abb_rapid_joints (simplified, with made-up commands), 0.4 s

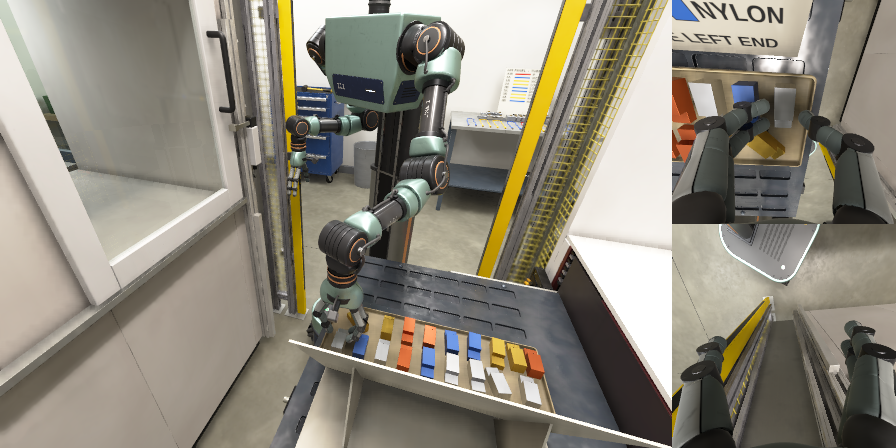R joints -40 -8 137 -6 -96 -38, 207 -222 115, 0 0 -100, 85 52 0, 126, tips 0 -75 146, 12 74 147, -12 74 147. L joints 22 21 65 19 -88 115, 519 410 66, 0 0 -100, 56 -83 0, 32, tips 0 25 145, 12 -24 146, -12 -24 146. Torso joints 846. Base. Camera 833 766 620, -55 -66 -51, -78 63 2
T_ROB_R: MoveAbsJ [-40.0,-8.0,136.6,-6.3,-96.0,-37.5], v10, fine, tool0;
T_ROB_R: g_MoveTo 126.1;
T_ROB_R: Set_thumb [0.0,-74.9,145.6];
T_ROB_R: Set_index [11.5,73.7,146.7];
T_ROB_R: Set_middle [-11.5,73.7,146.7];
T_ROB_L: MoveAbsJ [21.7,20.9,65.0,19.2,-88.0,115.2], v10, fine, tool0;
T_ROB_L: g_MoveTo 31.5;
T_ROB_L: Set_thumb [0.0,25.0,145.2];
T_ROB_L: Set_index [11.5,-23.6,146.3];
T_ROB_L: Set_middle [-11.5,-23.6,146.3];
Set_torso [846.0];
Set_base [0.0,0.0,0.0];

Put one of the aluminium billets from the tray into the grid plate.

T_ROB_R: Set_index [11.5,73.6,146.8];
T_ROB_R: Set_middle [-11.5,73.6,146.8];
T_ROB_L: MoveAbsJ [22.8,19.5,60.0,17.8,-84.2,114.2], v60, fine, tool0;
T_ROB_L: g_MoveTo 31.8;
T_ROB_L: Set_thumb [0.0,24.6,145.1];
T_ROB_L: Set_index [11.5,-23.9,146.1];
T_ROB_L: Set_middle [-11.5,-23.9,146.1];
Set_base [-0.2,0.0,0.0];
